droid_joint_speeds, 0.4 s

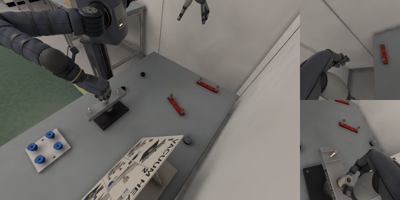R joints 81 142 -84 126 117 -54 -37, 219 -508 125, 0 0 -100, 97 23 0, 7, tips 15 30 124, 15 61 126, 7 45 63, -10 43 56, -22 42 51. L joints 112 4 -78 85 -107 99 -102, 523 -83 313, 0 0 -100, -100 0 0, 96, tips 15 12 123, 21 -106 124, 4 -106 125, -13 -107 122, -28 -104 102. Torso joints 620. Base. Camera 487 -830 587, -12 61 -78, 97 23 3

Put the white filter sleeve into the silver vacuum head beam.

[0.00, 0.00, 0.00, 0.00, 0.00, 0.00, 0.00, 0.85, -0.005, -0.041, 0.008, -0.008, 0.044, 0.009, 0.000, 0.000, 0.000, 0.000, 0.000, 0.000, 0.000, 0.000, 0.000, 0.00, 0.00, 0.00, 0.00, 0.00, 0.00, 0.00, 0.00, 0.000, 0.000, 0.000, 0.000, 0.000, 0.000, 0.000, 0.000, 0.000, 0.000, 0.000, 0.000, 0.000, 0.000, 0.000, 0.000, 0.000, 0.000, 0.000]
